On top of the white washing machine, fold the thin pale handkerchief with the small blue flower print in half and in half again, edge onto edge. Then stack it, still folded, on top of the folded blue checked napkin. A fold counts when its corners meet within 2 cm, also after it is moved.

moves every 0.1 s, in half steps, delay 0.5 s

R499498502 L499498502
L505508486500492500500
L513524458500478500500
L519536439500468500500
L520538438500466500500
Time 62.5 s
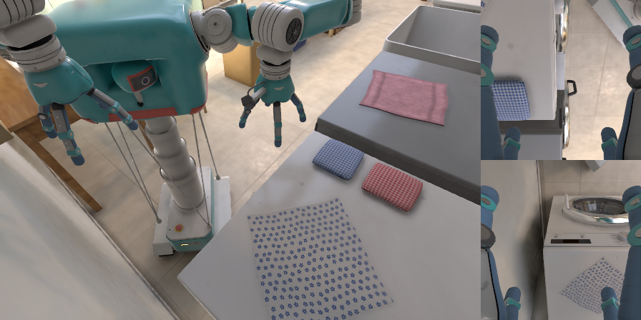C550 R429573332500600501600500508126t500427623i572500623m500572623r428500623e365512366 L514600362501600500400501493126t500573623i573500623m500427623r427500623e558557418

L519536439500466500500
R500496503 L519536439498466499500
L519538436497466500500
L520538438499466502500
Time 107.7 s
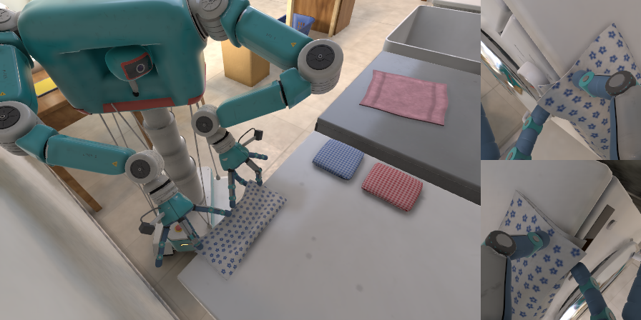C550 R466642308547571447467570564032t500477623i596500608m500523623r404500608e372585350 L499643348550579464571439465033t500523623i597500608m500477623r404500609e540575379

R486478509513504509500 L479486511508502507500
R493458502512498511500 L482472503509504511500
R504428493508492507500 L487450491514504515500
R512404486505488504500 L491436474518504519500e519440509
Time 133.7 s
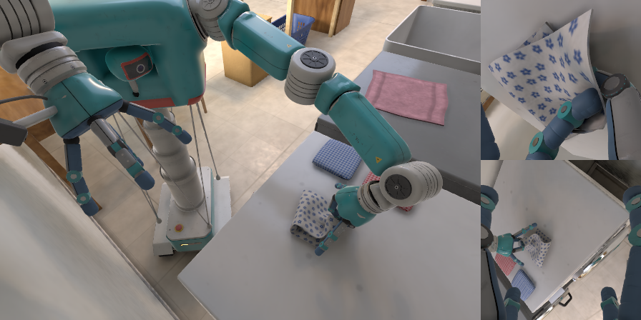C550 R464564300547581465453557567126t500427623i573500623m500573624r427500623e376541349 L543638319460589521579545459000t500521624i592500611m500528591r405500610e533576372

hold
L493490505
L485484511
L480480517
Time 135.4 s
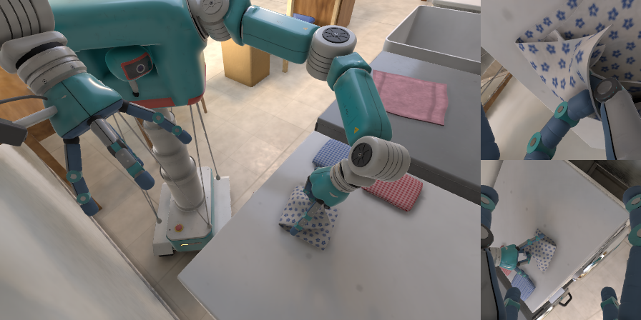C550 R464564300547581465453557567126t500427623i573500623m500573624r427500623e376541349 L530631327460589521579545459000t500517625i592500611m500525593r407500611e547571387

L511512491
L512516489
L512518492
L511516494
L507514495
L505510497498500499500
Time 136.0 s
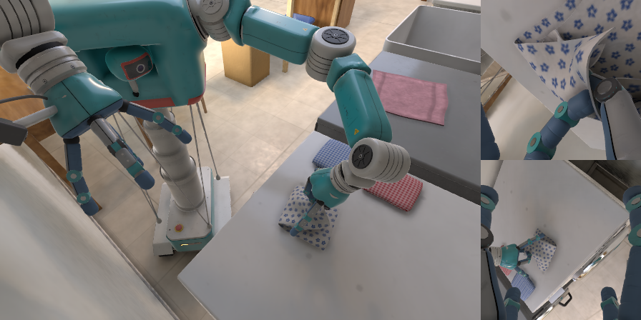C550 R464564300547581465453557567126t500427623i573500623m500573624r427500623e376541349 L531632327460589521579546459000t500517625i592500611m500525593r407500611e547572387

L503506500
L502502501
hold
L499498502
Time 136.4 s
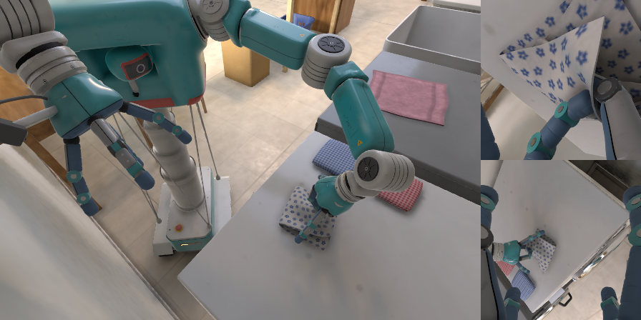C550 R464564300547581465453557567126t500427623i573500623m500573624r427500623e376541349 L533636324459589521579546459000t500517625i592500611m500525593r407500611e544574384

hold
hold
hold
L496486505
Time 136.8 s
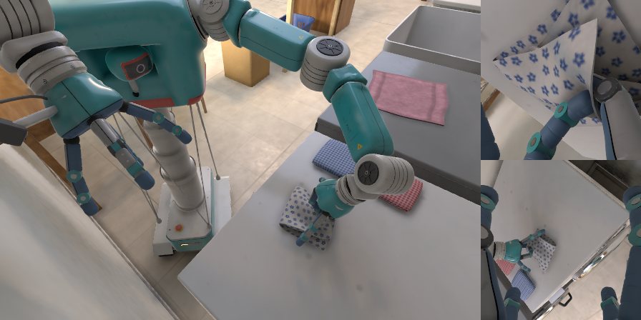C550 R464564300547581465453557567126t500427623i573500623m500573624r427500623e376541349 L534638324460589521579545459000t500517625i592500611m500525593r407500611e543575383

L495474509
L497470513
L500474518
L510482522
L520490523
L521498521
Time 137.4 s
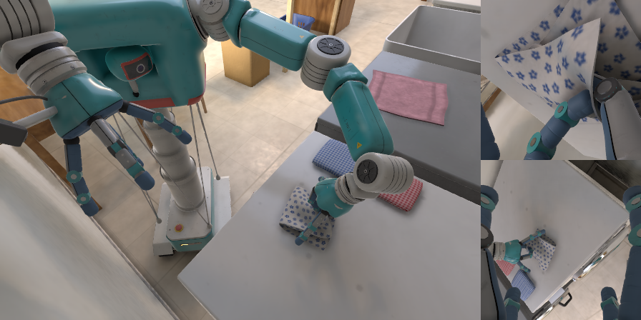C550 R464564300547581465453557567126t500427623i573500623m500573624r427500623e376541349 L534637324460589521579545458000t500517625i592500611m500525593r407500611e544575383

L518502519
L512502511
hold
L500498503
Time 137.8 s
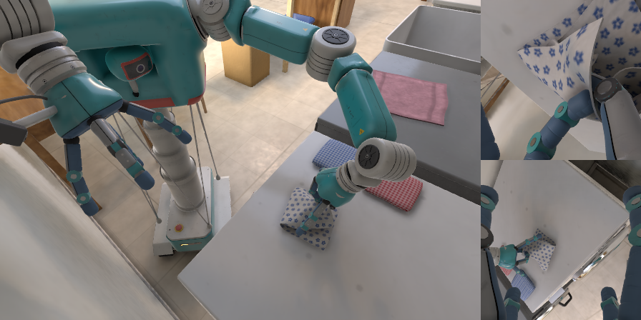C550 R464564300547581465453557567126t500427623i573500623m500573624r427500623e376541349 L535632328460589521579545458000t500517625i592500611m500525593r407500611e547572387

hold
hold
hold
L498498499
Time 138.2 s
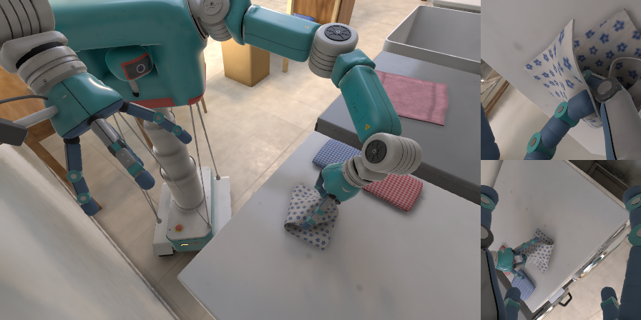C550 R464564300547581465453557567126t500427623i573500623m500573624r427500623e376541349 L538633331460589521579545459000t500517625i592500611m500525593r407500611e549571390

L492500493
L485504487
L482508481
L483510480
L486510482
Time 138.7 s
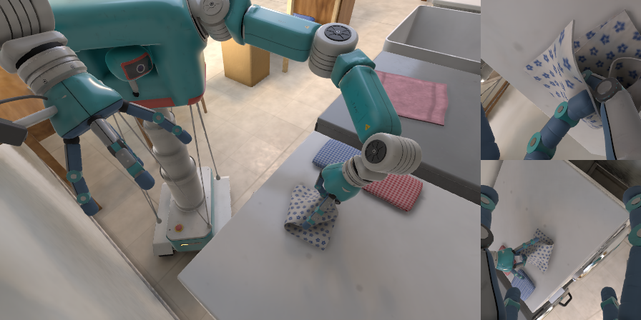C550 R464564300547581465453557567126t500427623i573500623m500573624r427500623e376541349 L538633331460589521579545459000t500517625i592500611m500525593r407500611e549571391

L489510485
L495508490
L500506494
hold
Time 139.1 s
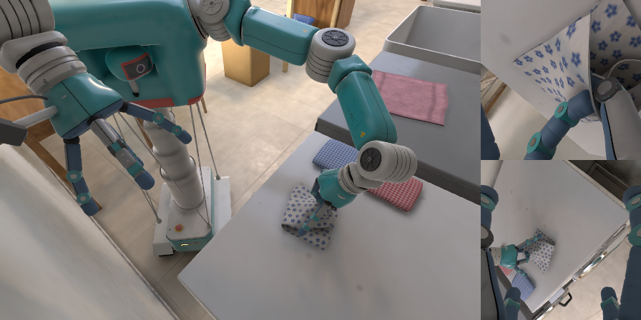C550 R464564300547581465453557567126t500427623i573500623m500573624r427500623e376541349 L535635327460589521579545458000t500517625i592500611m500525593r407500611e547573388

hold
L500498503
hold
hold
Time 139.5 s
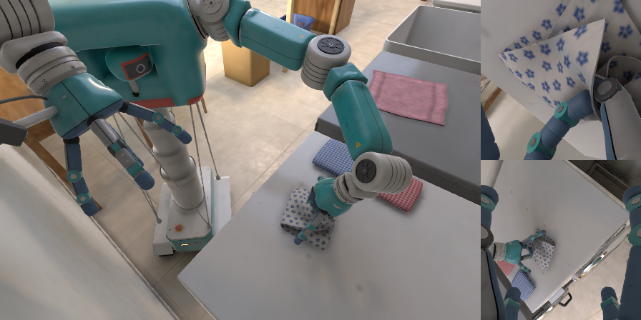C550 R463564300547581465453557567126t500427623i573500623m500573624r427500623e376541349 L533638324460589521579545459000t500517625i592500611m500525593r407500611e544575384

hold
Lt500507500
Lt500512500
Lt500508500
Lt500501499
Lt500497498
